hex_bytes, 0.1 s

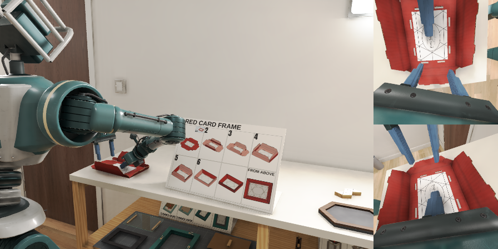R -294 471 1262, -66 63 41, 52 -1 86, 0. L -385 435 1300, 13 99 -9, -72 3 -69, 60. Base. Camera 1287, 0 21 98, 100 -1 0

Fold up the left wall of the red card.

800800800800800800FFF7D87FA7ED7F57F98E2743800800800
